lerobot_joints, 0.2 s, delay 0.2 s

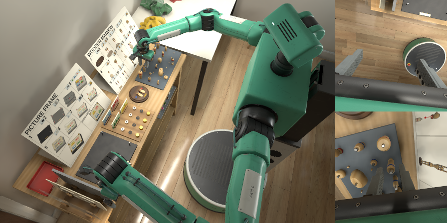R joints 67 28 -76 73 -110 86 137, 692 -181 73, 0 0 -100, 100 -6 0, 30. L joints 11 104 -4 106 105 -94 15, 436 564 366, 0 0 -100, 0 -100 0, 110. Torso joints 649. Base. Camera 245 717 1252, 15 -48 -86, -93 -36 4
{"right_j1.pos": 67.2, "right_j2.pos": 28.0, "right_j3.pos": -76.3, "right_j4.pos": 73.0, "right_j5.pos": -110.0, "right_j6.pos": 86.1, "right_j7.pos": 136.5, "right_grip.pos": 28, "left_j1.pos": 11.4, "left_j2.pos": 103.8, "left_j3.pos": -3.6, "left_j4.pos": 106.2, "left_j5.pos": 105.4, "left_j6.pos": -93.8, "left_j7.pos": 14.9, "left_grip.pos": 100, "t1.pos": 649.1, "forward.pos": 0.0, "left.pos": 0.0, "turn_left.pos": 0.0}

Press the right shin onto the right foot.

{"right_j1.pos": 65.6, "right_j2.pos": 27.2, "right_j3.pos": -77.0, "right_j4.pos": 70.8, "right_j5.pos": -111.0, "right_j6.pos": 84.0, "right_j7.pos": 135.7, "right_grip.pos": 28, "left_j1.pos": 11.5, "left_j2.pos": 103.8, "left_j3.pos": -3.6, "left_j4.pos": 106.2, "left_j5.pos": 105.4, "left_j6.pos": -93.8, "left_j7.pos": 14.9, "left_grip.pos": 100, "t1.pos": 649.1, "forward.pos": -0.1, "left.pos": 0.2, "turn_left.pos": 0.0}
